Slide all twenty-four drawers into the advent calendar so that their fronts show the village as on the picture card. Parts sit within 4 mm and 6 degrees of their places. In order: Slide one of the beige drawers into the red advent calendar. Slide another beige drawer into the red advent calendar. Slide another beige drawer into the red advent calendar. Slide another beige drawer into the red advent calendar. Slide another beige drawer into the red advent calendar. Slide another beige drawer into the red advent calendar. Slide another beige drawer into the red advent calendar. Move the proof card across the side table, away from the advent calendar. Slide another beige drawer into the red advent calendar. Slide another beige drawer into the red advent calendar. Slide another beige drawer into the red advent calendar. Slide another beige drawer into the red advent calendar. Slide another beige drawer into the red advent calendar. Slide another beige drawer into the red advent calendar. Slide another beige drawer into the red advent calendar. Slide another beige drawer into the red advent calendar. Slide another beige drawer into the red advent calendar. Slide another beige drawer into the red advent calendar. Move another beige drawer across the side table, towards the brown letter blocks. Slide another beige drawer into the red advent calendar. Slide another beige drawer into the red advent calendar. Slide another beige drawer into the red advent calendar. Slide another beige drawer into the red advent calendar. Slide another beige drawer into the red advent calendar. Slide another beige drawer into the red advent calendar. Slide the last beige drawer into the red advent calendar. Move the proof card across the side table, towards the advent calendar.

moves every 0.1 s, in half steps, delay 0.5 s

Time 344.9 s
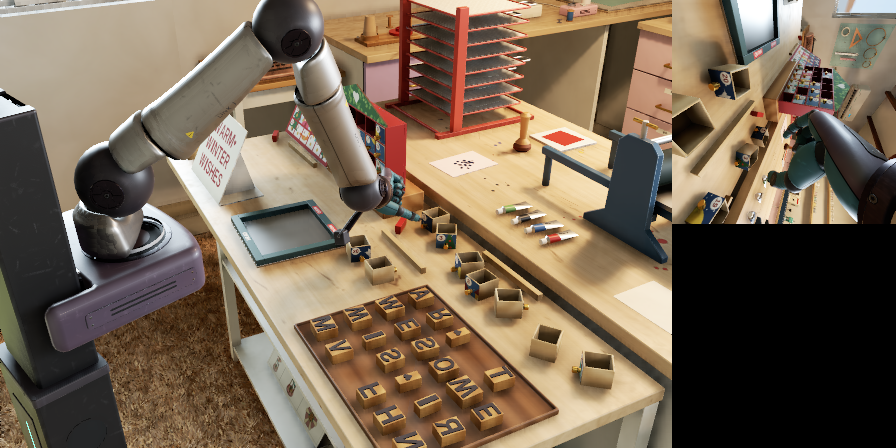C529 R529667564572559536457498590038t515511624i515583625m506544574r490540566l479539560e480558490

R487500486491502518500
R488502487488502523500
R490502488485502529500t500499500i500501500
R491504487485502533500
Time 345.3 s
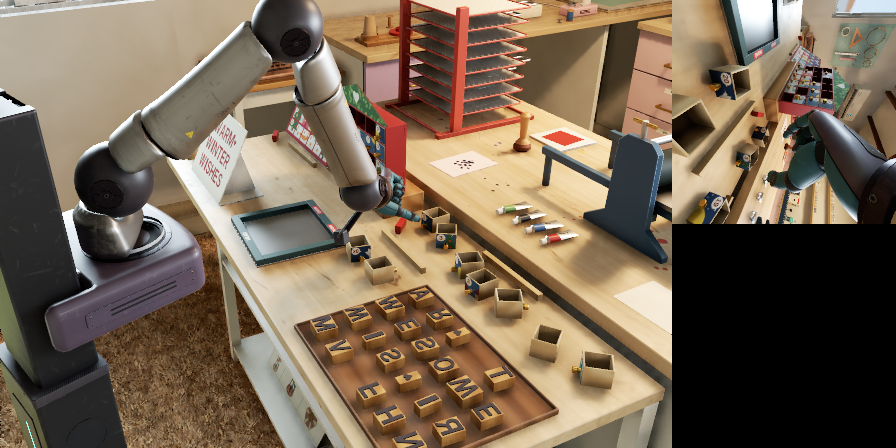C529 R529667562571561535457498590037t515511624i515583625m506544574r490540566l479539560e480557490

R491504487484502537500
R491506487480502539500
R493506487478502543500
R493508487477504545500
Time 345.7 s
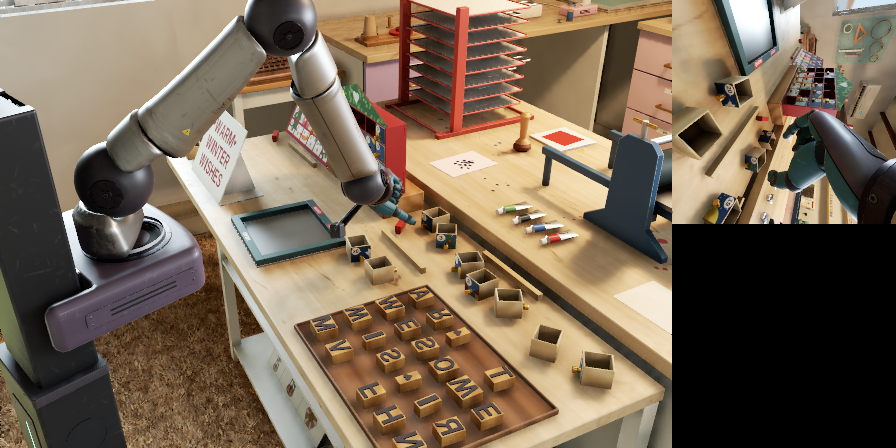C529 R526667560563571531458498591037t515511624i515582625m506544574r490540566l479539560e478555489

R495508484479504545500
R497508485479504545500
R497508485479504545500
R497510485478504547500
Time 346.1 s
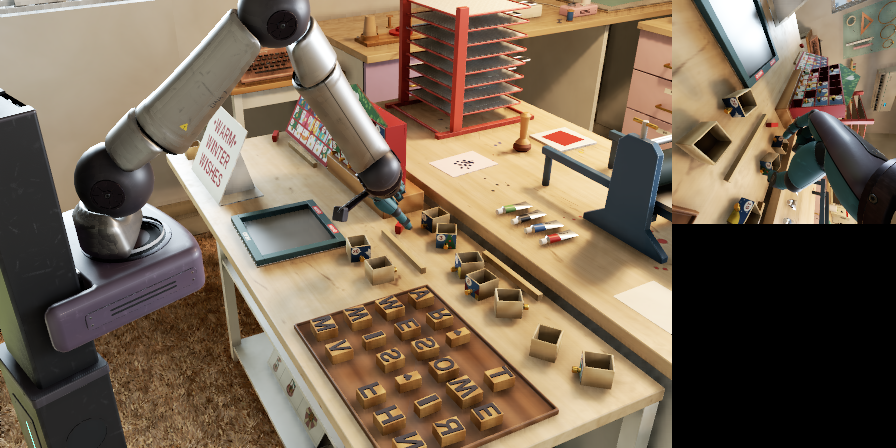C529 R525668558546586522459498591038t515511624i515583625m506544574r490540566l479539560e475552494

R498510486479502545500
R497512487479502545500
R497512487479502545500
R496512487480504544500
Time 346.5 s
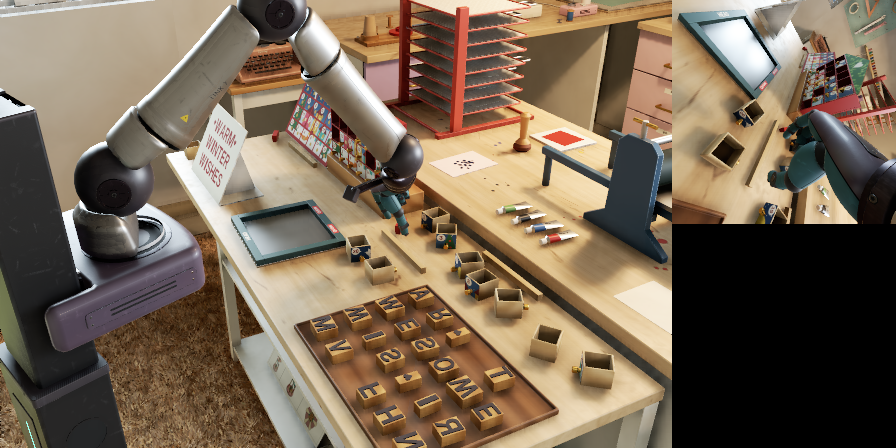C529 R523670555522597511461498592038t515511624i515583625m506544574r490540566l479539560e475554504

R496512487481504542500e528550516
R497512487482502540500
R497514487485502539500
R496514489486502536500
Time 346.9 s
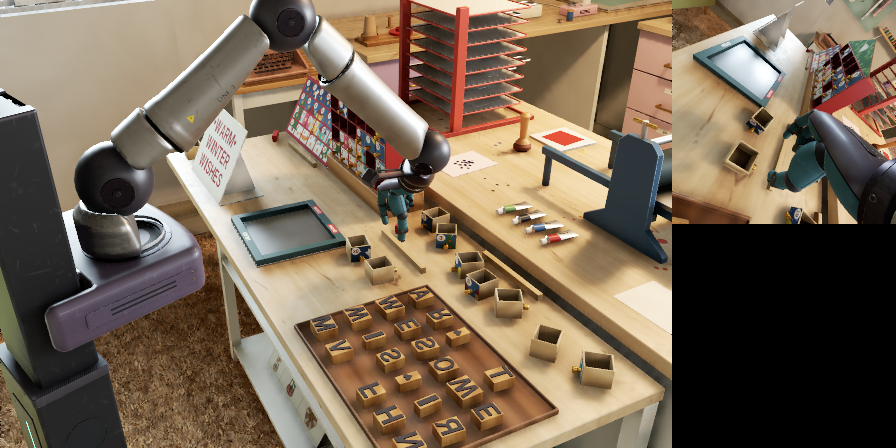C529 R522671553495600499463499593038t515511624i515583625m506544574r490540566l479539560e478561511

R496514489488502532500
R496516491488502528500
R497518492489502526500
R496522494491502522500
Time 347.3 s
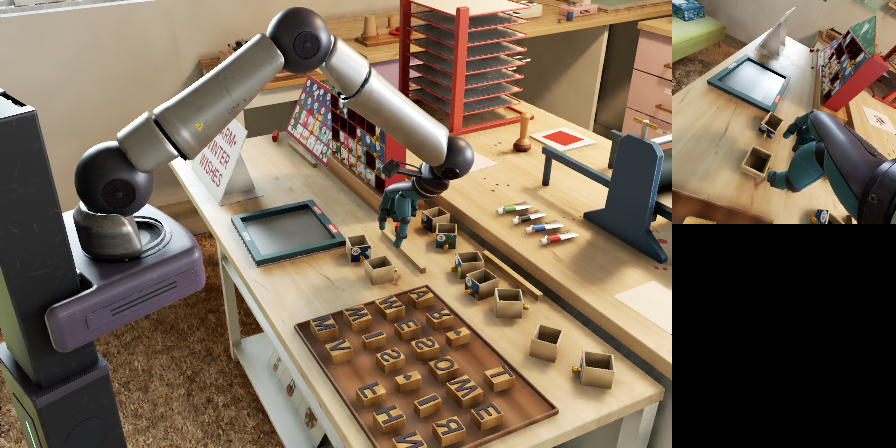C529 R521673550471595489464500593038t515511624i515583625m506544574r490540566l479539560e484572514

R496526494494500517500
R498528495496500512500
R498528495
R499522497
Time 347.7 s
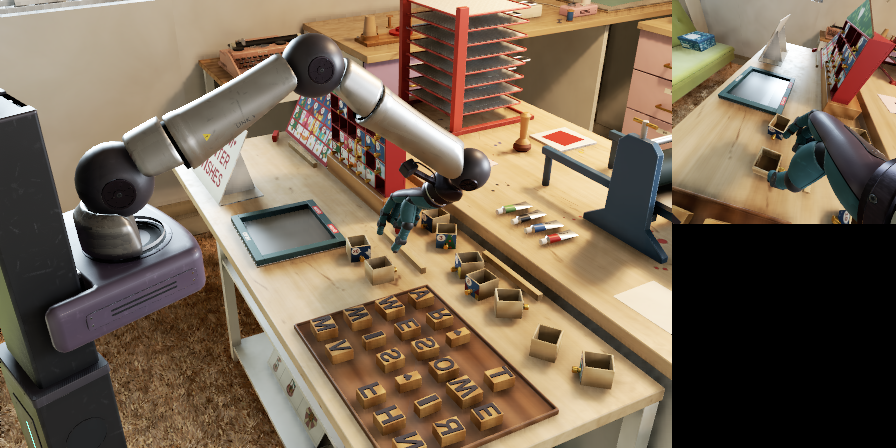C529 R520675549455588483466500594038t515511624i515583625m506544574r490540566l479539560e488581515

hold
hold
hold
hold
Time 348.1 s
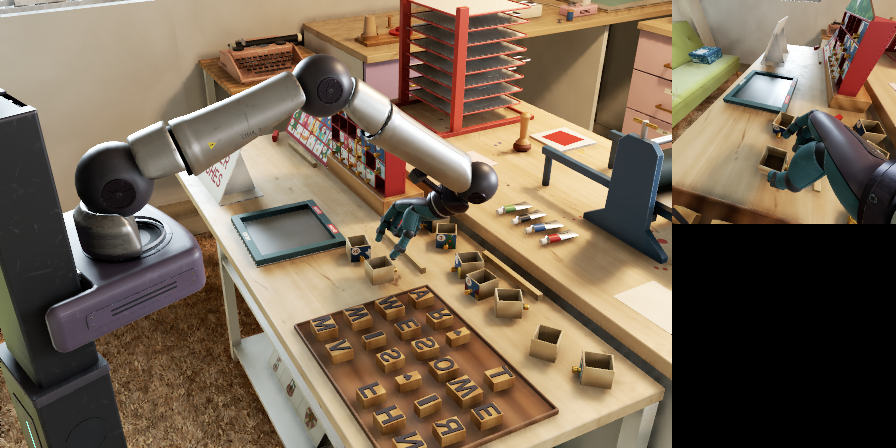C529 R519679548448583481466500594038t515511624i515583625m506544574r490540566l479539560e490589515

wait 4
R501516503
R504532506
R504542506
R504542505
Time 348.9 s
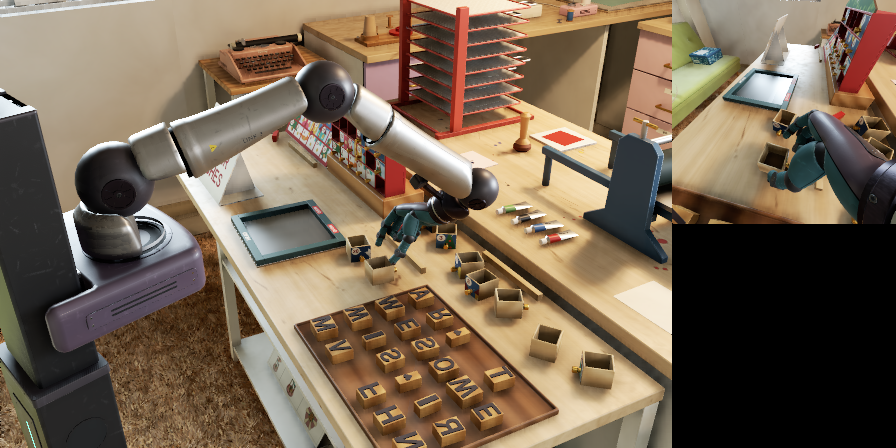C529 R519681548447583481466500594038t515511624i515583625m506544574r490540566l479539560e491590515

R502536501e505514496
R498530499
hold
R496510498
hold
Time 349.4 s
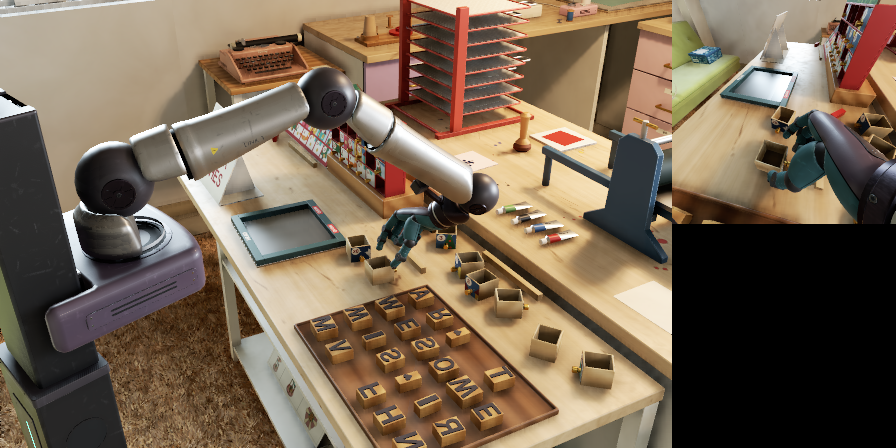C529 R520685549447583481466500594038t515511624i515583625m506544574r490540566l479539560e492595516

hold
hold
Rt500505500i500495500
hold
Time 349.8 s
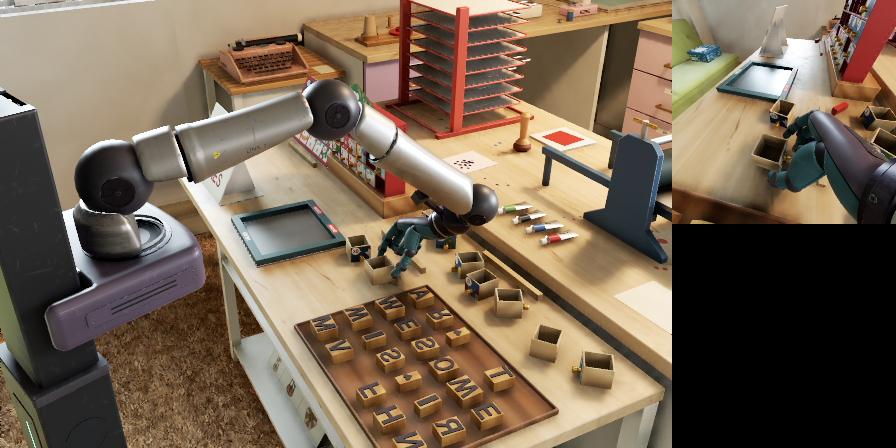C529 R520690549447583481466500594038t515511624i515583625m506544574r490540566l479539560e493598515

Ri500495500
Rt500504500i500495500
Rt500503500i500495500
Rt500503500i500495500
Rt500504500i500495500
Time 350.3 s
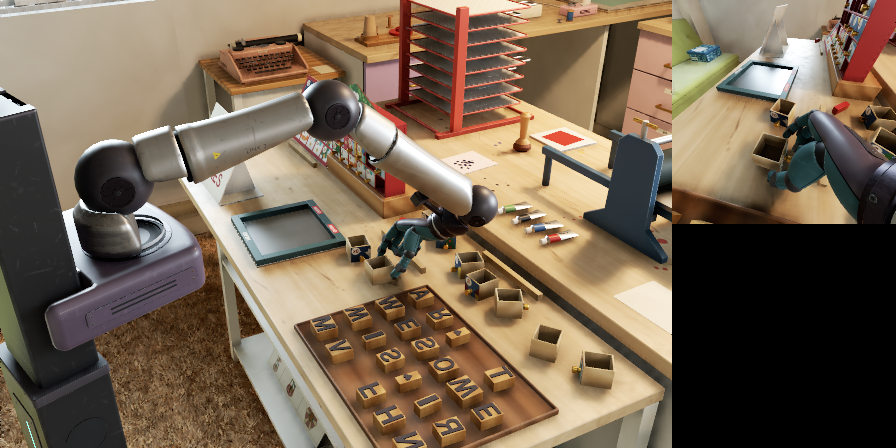C529 R520690549447583481466500594035t515513624i515581625m506544574r490540566l479539560e493598515

Rt501500500i500499500
Rt501504499i501496499
Rt501508499i501491499m500500497r500500497l500500498
Rt500512498i501489498l501500497
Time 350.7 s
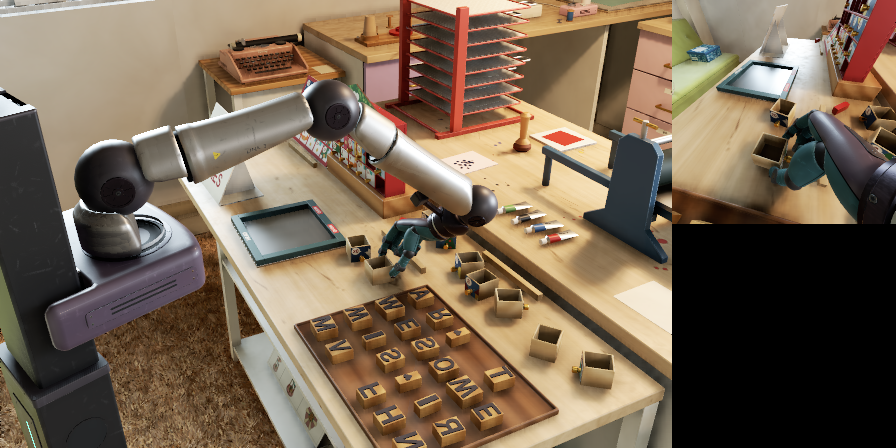C529 R520690549447583481466500594027t515517624i515575625m506544574r490540566l479539560e493598515

Rm500500497r500500497
Rt500513498i501488498m500500497r500500497l501501497
Rt501512498m500500497r500500497
Rm500500497l500500498
Rm500500497r500501497l500500498
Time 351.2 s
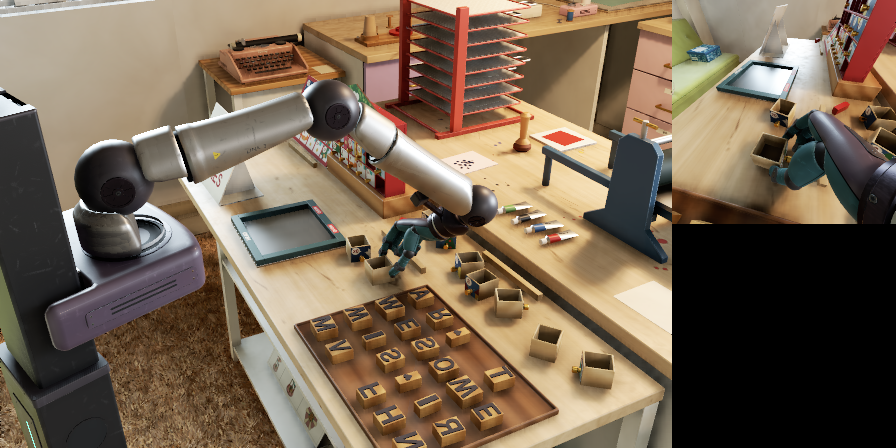C529 R520690549447583481466500594025t515518624i516573625m506544572r490540565l479539559e493598515

hold
R500496500m500500497r500501497l500501498
R499484502500502500500
R499470502500504500500
R496456503500510500500m500501498r500501498l500501498
R495452504500516500500
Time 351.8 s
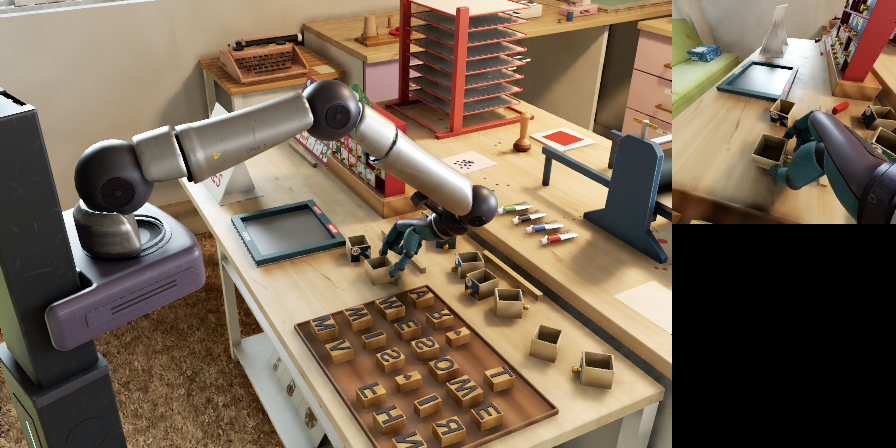C529 R520690549447583481466500594024t515519624i515573626m506544567r490540559l479540554e493598515

R494450508500526500500
R493456514500534500500r500502499
R491462518500542500500e479424480
R489470521500546500500
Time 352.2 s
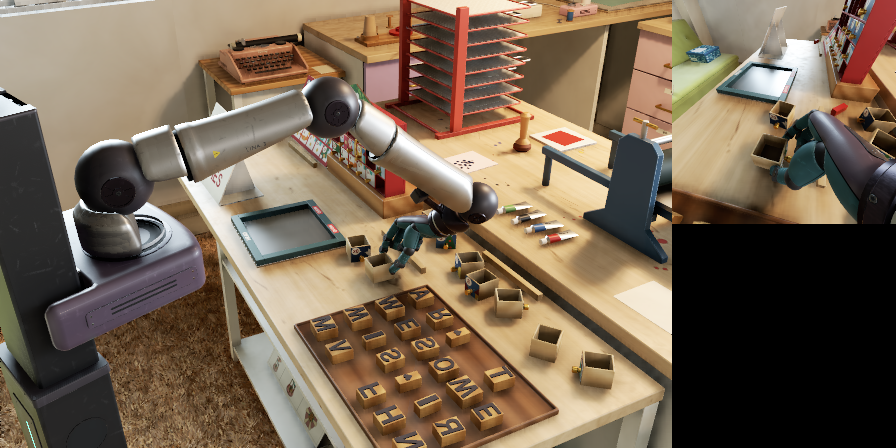C529 R520687549447583482467500594024t515519624i515573626m506544565r490541557l479541552e492594515

R486476522500546500500
R486480522500548500500
R486484522500548500500
R486486522500548500500
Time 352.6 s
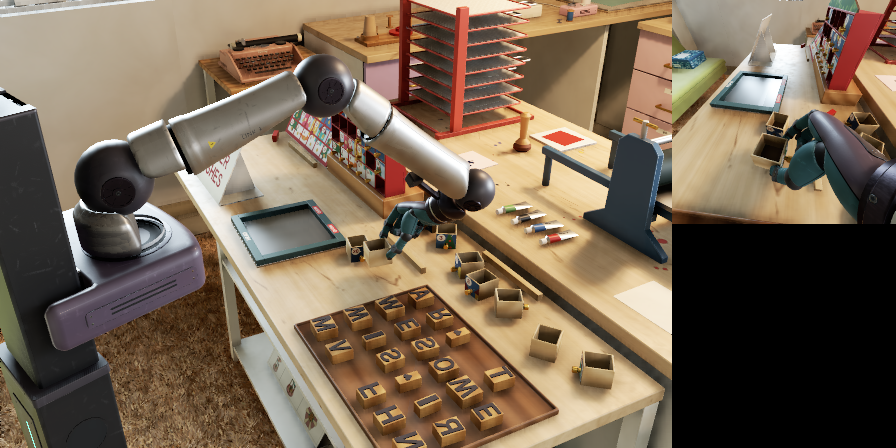C529 R519678551445583490482500598025t515519624i515573626m506545563r490543556l478541551e489583514

R486488524500548500500
R483488525502548501500
R482488527502548501500e466442487
R481490528500548500500
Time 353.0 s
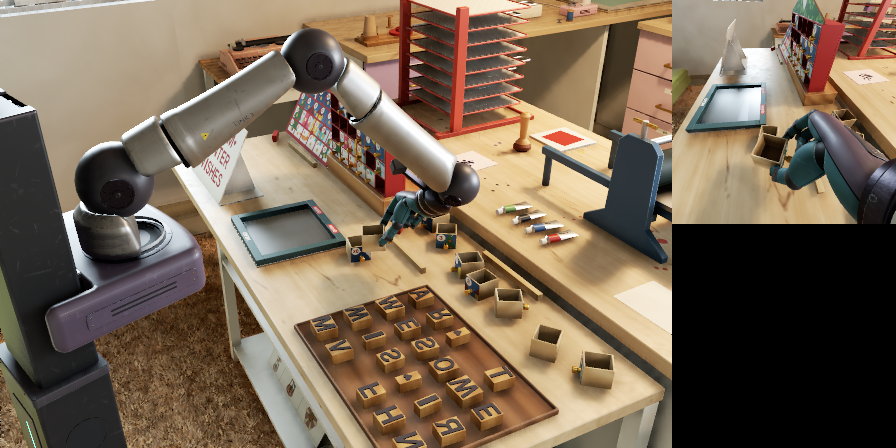C529 R517674556444583505510500600025t515519624i515573626m506545563r490543555l478541551e485573511

R483490529500548500500
R483490529500546500500
R485492529500546500500
R485494529500546500500
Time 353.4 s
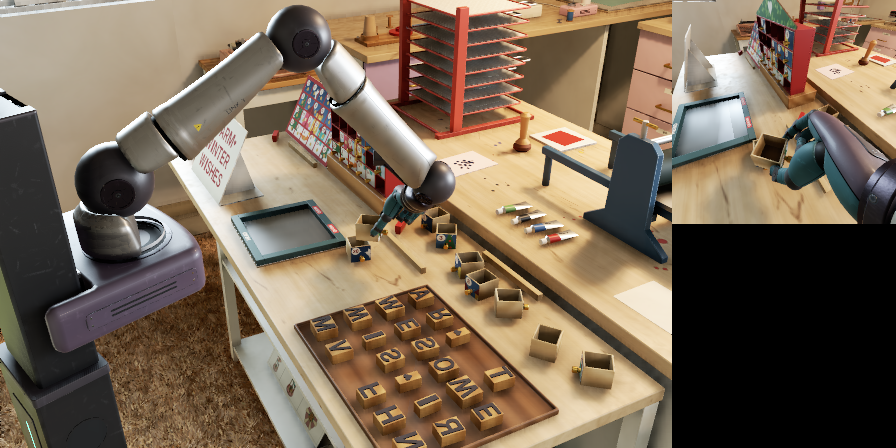C529 R515672561447582521537500593025t515519624i515573626m506545563r490543555l478541551e481564510

R484496528500546500500
R483498525502544501500
R484500523500542500500
R484500523500540500500
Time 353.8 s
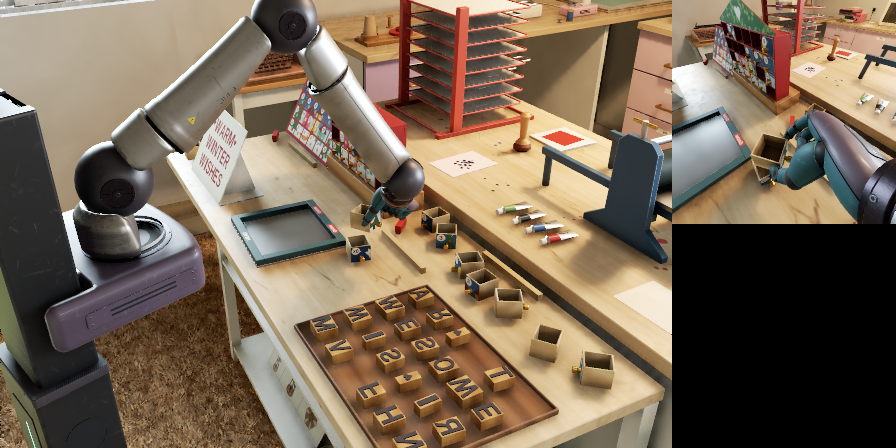C529 R513670566455582535561500579025t515519624i515573626m506545563r490543555l478541551e476558509

R484500523500538500500
R483502520500536500500
R485502521500536500500
R486502522500536500500
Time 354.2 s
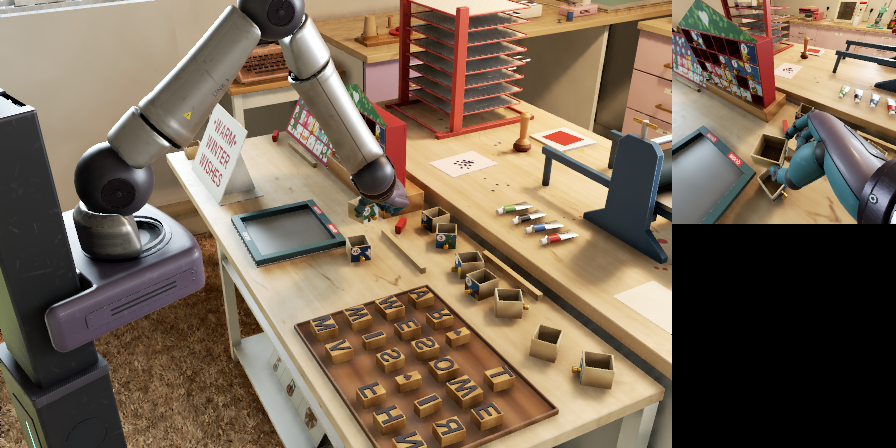C529 R511669572466582546580500560025t515519624i515573626m506545563r490543555l478541551e472553510

R487504520500536500500
R487504520500534500500
R487502520502534501500
R486502522502534501500
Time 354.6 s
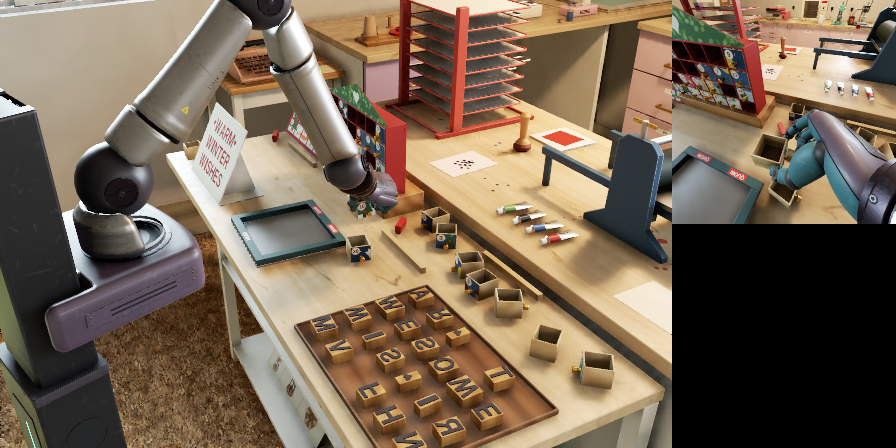C529 R509669576476582552591500541025t515519624i515573626m506545563r490543555l478541551e466551517

R486504522500534500500
R486508524500534500500
R486508524501534498500
R486508524501534498500
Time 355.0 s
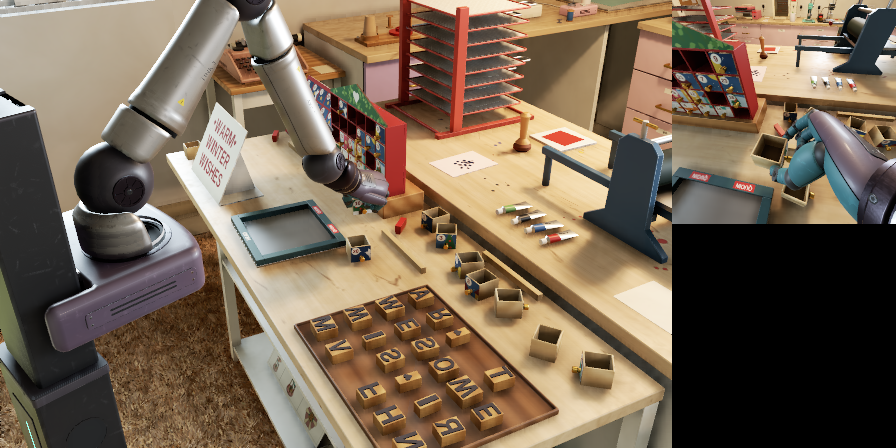C529 R507669580487582556598500522025t515519624i515573626m506545563r490543555l478541551e457550527

R486506522501534498500
R486504522500534500500
R489504521500534500500
R491504522500534500500
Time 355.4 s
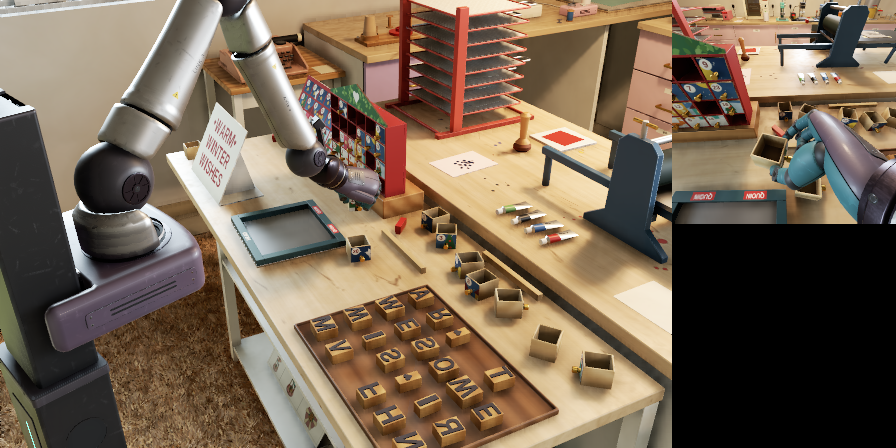C529 R506670584498582558600501502025t515519624i515573626m506545563r490543555l478541551e446552538

R491508522500534500500
R491508522501534498500
R490510520501532498500
R490506520501532498500
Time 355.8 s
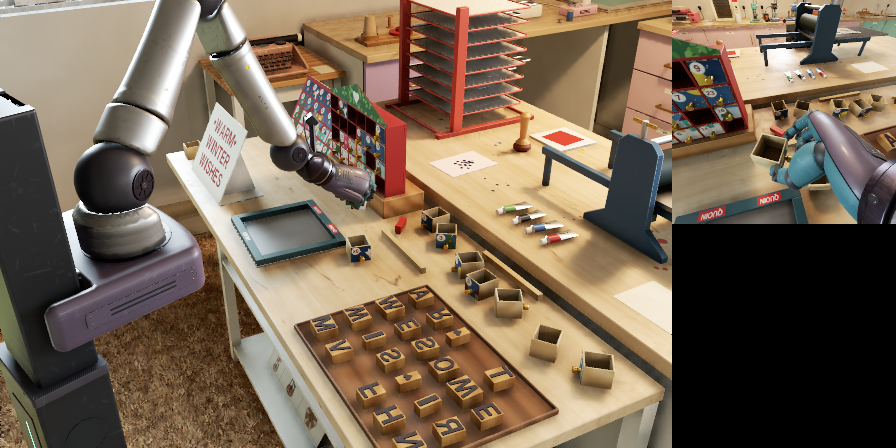C529 R504671588510581557598500483025t515519624i515573626m506545563r490543555l478541551e432555549

R490502524501530498500
R487498529503530499500
R487500529503530499500
R492504525501532498500
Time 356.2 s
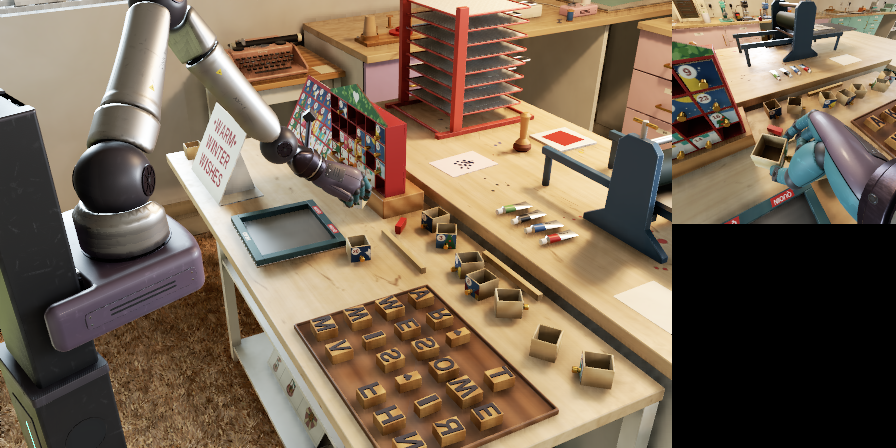C529 R503672592521582554593500463025t515519624i515573626m506545563r490543555l478541551e410567560

R494508521499532497500
R493510523499534497500
R491510522501534498500
R492510525500534500500
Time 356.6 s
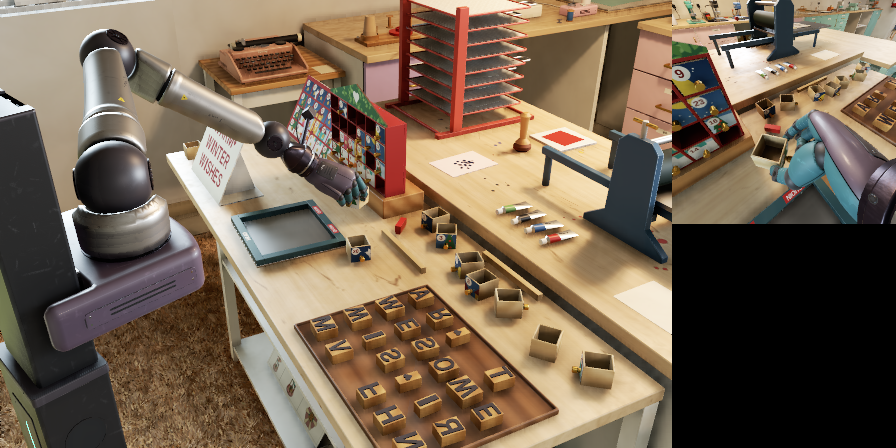C529 R501673596530581550585501448024t515519624i515572626m506545563r490543555l478541551e382599566

R494510524500534500500
R497510528500534500500
R499510529500534500500
R506508528501532498500
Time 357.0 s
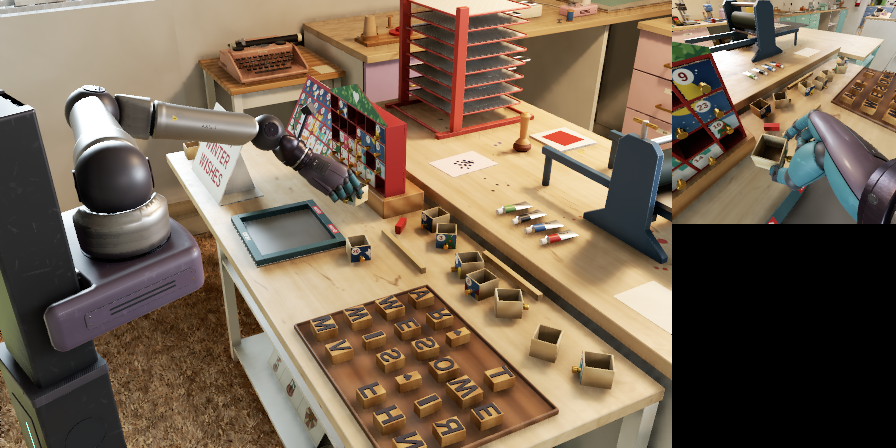C529 R500674601540581543574500432024t515519624i515572626m506545563r490543555l478541551e377619565

R512506529501530498500
R521506529502524501500
R530502529502516501500
R533502523
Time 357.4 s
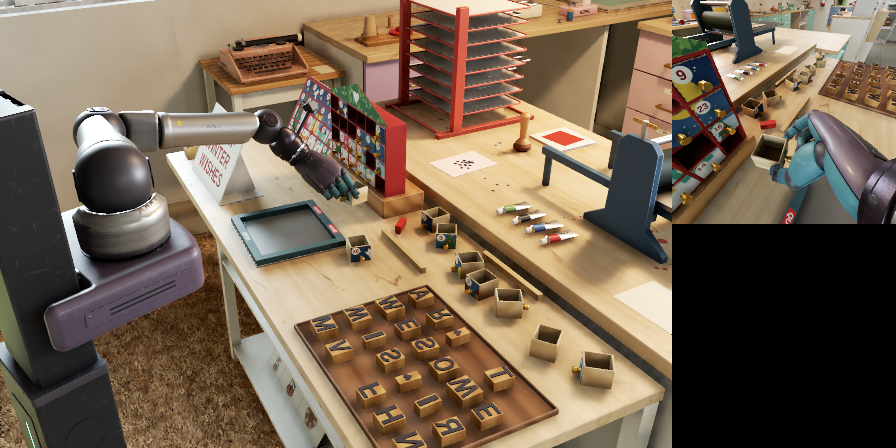C529 R500675605548581534559500419024t515519624i515572626m506545563r490543555l478541551e381626566

R531500518
R523500512t502511498i501488497
R512500506500500500500
hold
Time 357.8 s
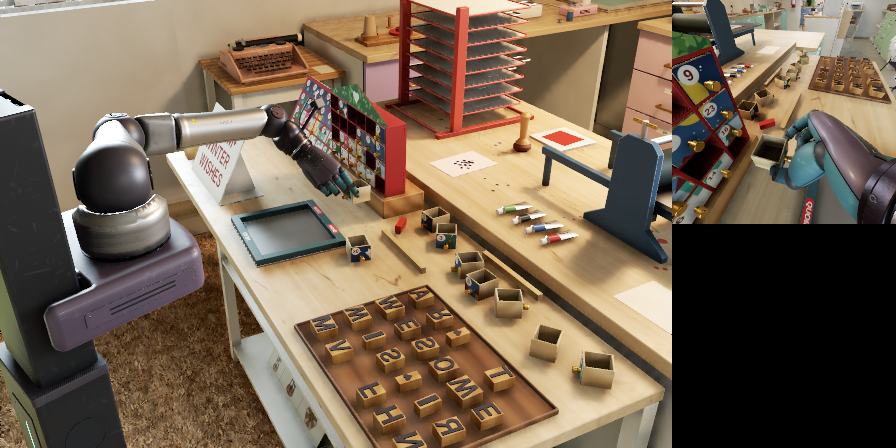C529 R502676610553581526544500410024t515519624i515572626m506545563r490543555l478541551e391628568

R501502498
hold
hold
hold
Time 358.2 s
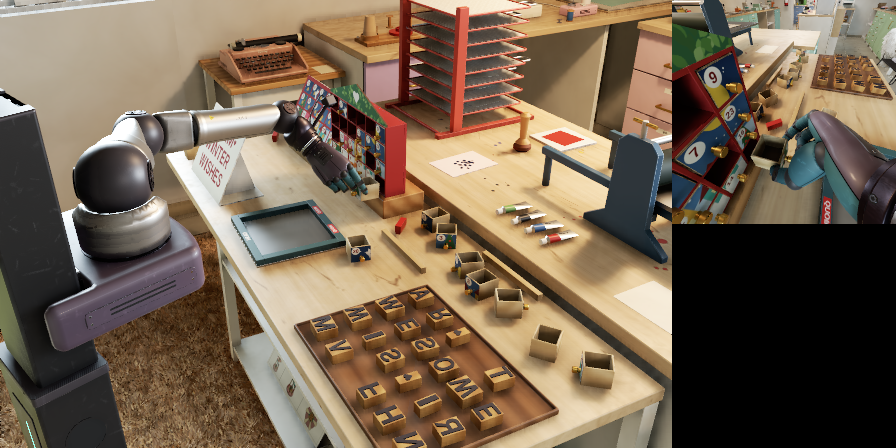C529 R507676613553581525542500409024t515519624i515572625m506545563r490543555l478541551e397628570

hold
R502500496
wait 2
R502500496502500496500e496504498
R505500496501498494500
R505500496502496492500t500512498
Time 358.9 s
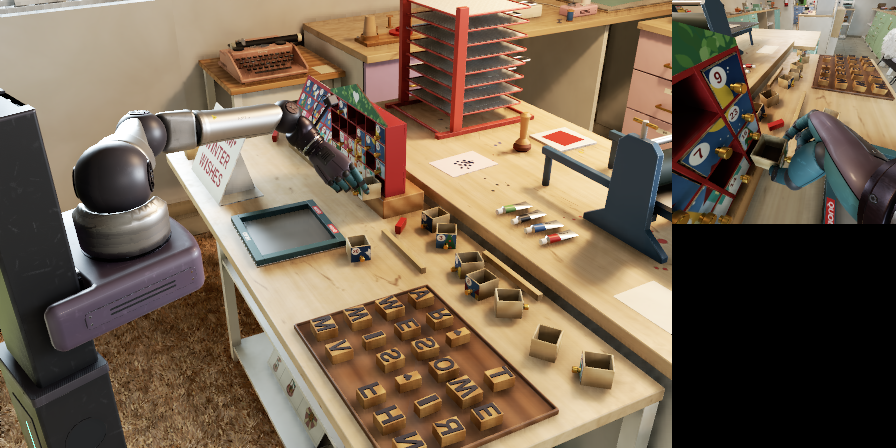C529 R508677613553581525542500409025t516518624i515572625m506545563r490543555l478541551e398628570

R506500496502496492500
R504500497
hold
hold
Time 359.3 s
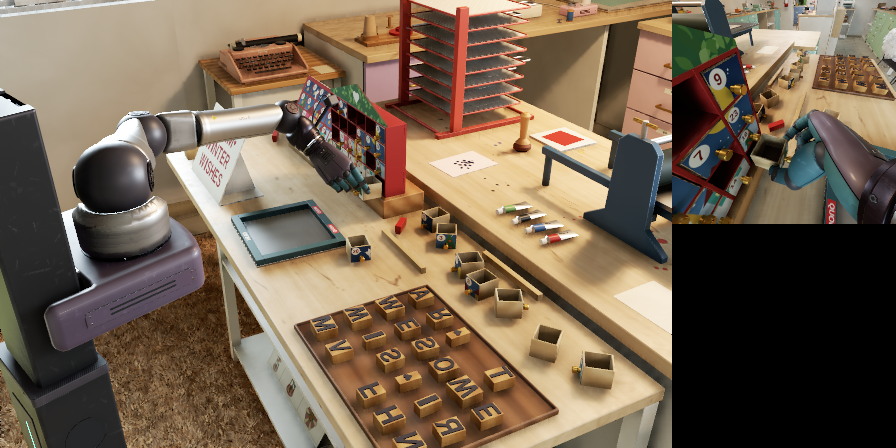C529 R508676613555580525542500409025t516518624i515572625m506545563r490543555l478541551e397629569

R501502498501500498500
R503502499500500496500
R504502502
R505500503
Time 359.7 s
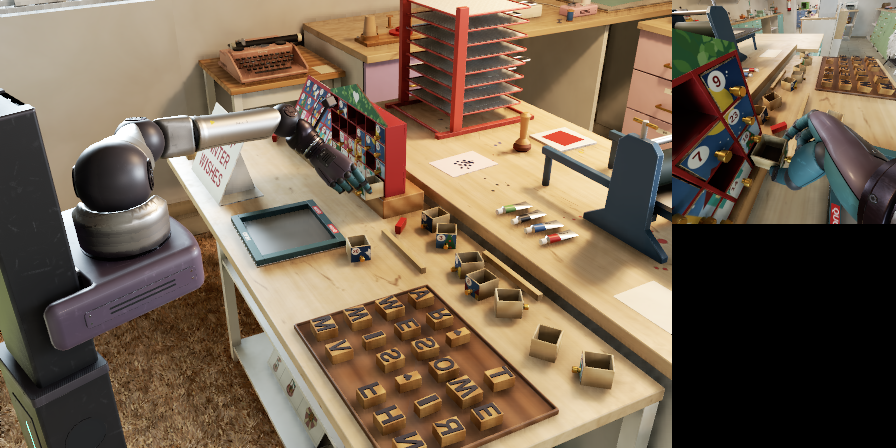C529 R509676613557578527544499410025t515519624i515572625m506545563r490543555l478541551e396631569

R508500502
R513500502
R516500504
R518500505
R520500506
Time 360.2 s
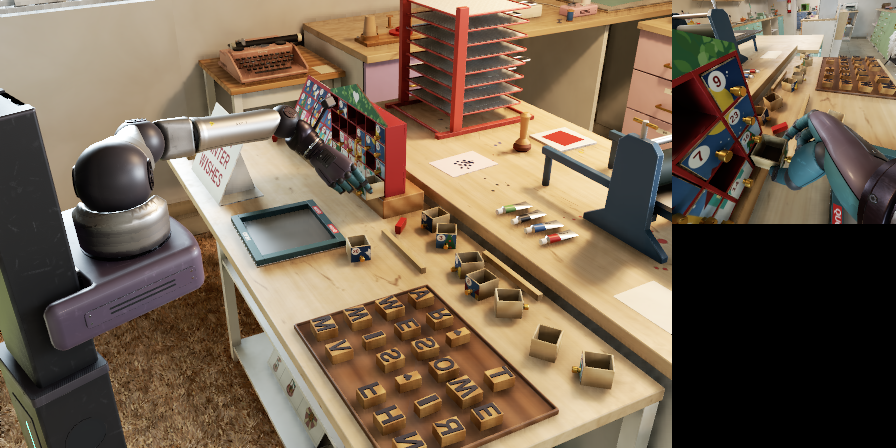C529 R509676613558577527544498410025t515519624i515572625m506545563r490543555l478541551e397632569

R520500506
R520500506
R520500506
R514500503
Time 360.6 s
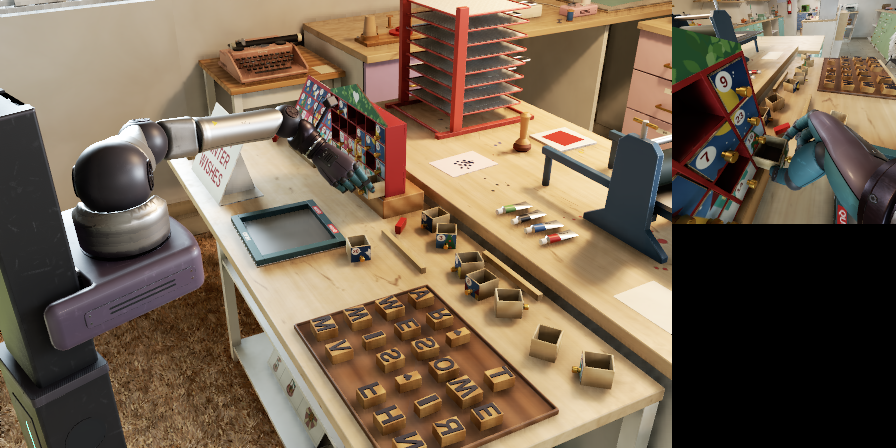C529 R511676614558577527544498410025t515518624i515572625m506545563r490543555l478541551e399632569

hold
hold
hold
Rt500509499i501492499
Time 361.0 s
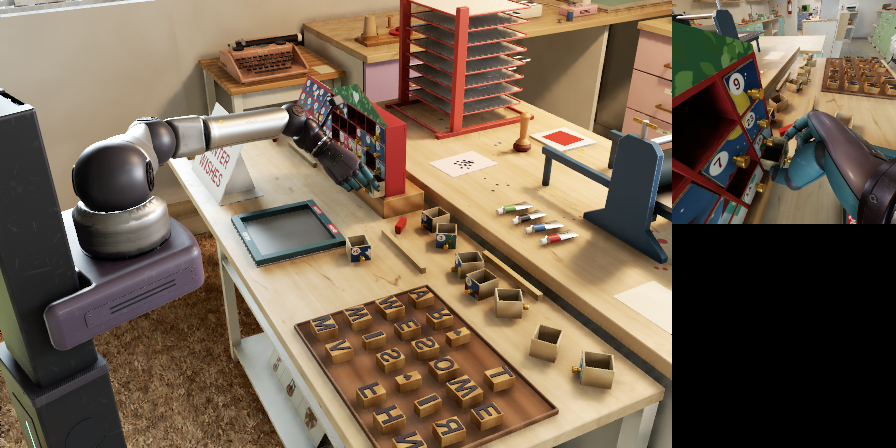C529 R515676616558577527544498410025t515518624i515572625m506545563r490543555l478541551e403631570

Rt500503500i501497500
Rt500499500i500501500
Rt500497500i500503500
Rt500496500i500505500
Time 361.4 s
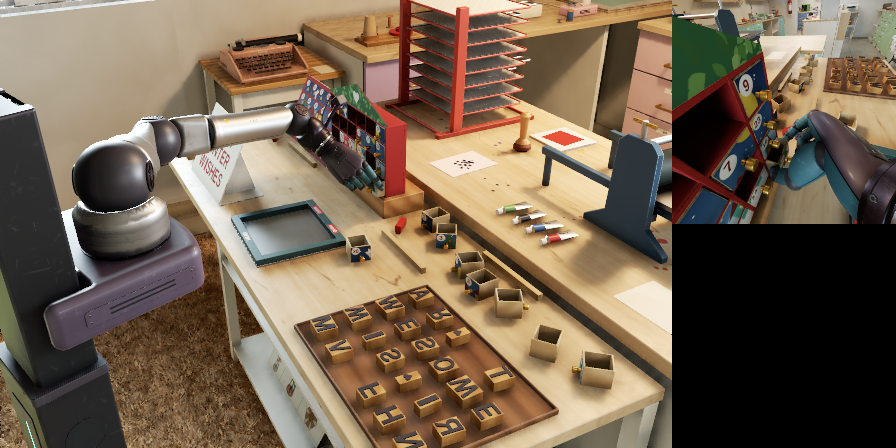C529 R516676616558577527544498410026t515517624i515572625m506545563r490543555l478541551e404631570

Rt500496500i500507500m500499505r500498504l500500503
Ri500506500m500500506l500499503
Rt501500500m500500507r500498507l501498506
R496500498m500500506l500499503
R488502496t500501500m500499505r500499503
R478502491r500500502l500500502
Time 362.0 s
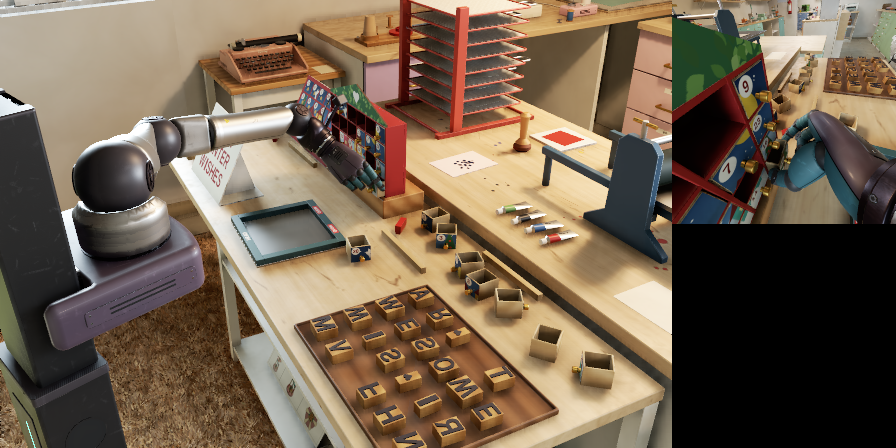C529 R516676616558577527544498410032t515513624i515576625m506544564r490543556l478541551e404631570

R471502490503500499500m500500502r500500502
R471502490t500501500r500500503l501499503
R479504492501502498500t500505500i500495500m500501500r500500502
R490504493
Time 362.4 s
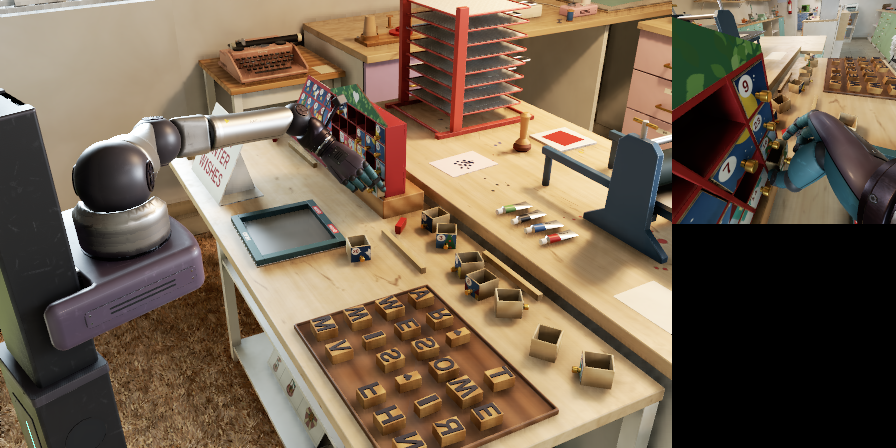C529 R516676616558577527544498410034t515513624i515580625m506544572r490541563l478540556e404631570

Rt500512500i500488500l500500501
R504500497t500511500i500488500m500500501
R509500500t500510500i500488500
R513500505t500505500i500495500
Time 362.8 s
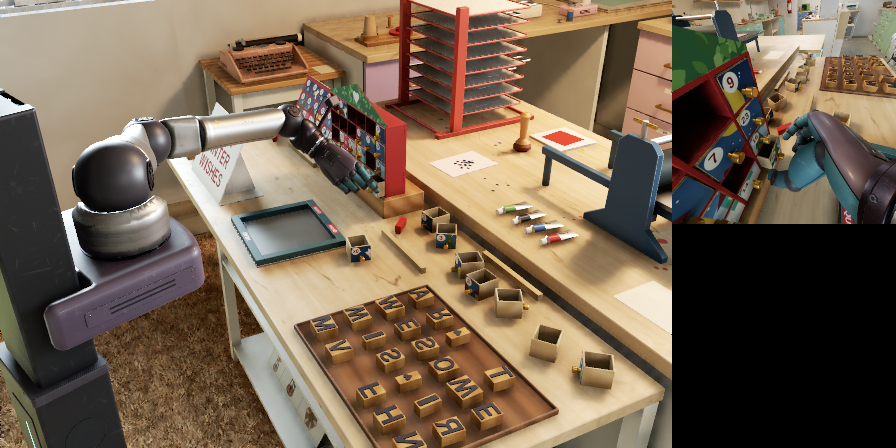C529 R511676615559576527544498410033t515514624i515579625m506544574r490541565l479539559e399631569

R519500507t500503500i500497500
R521498508t500503500
R521498506t500503499i500496499m500500499
R521498506t500499500i500499500
